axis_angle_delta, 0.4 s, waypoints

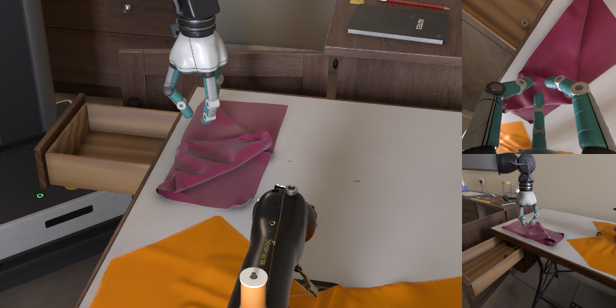R 924 55 830, 0 1 -100, 60 80 1, 25, tips 0 -21 146, 18 10 146, -17 10 146. Camera 1883 -502 1458, -71 46 -54, 54 84 0

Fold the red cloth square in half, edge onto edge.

position: 0.4 -1.7 -0.1; rotation: -0.01 -0.01 1.00 42.7; gripper: 2.3; thumb: 0.0 0.1 0.0; index: -0.2 -0.1 0.0; middle: 0.1 -0.1 0.0
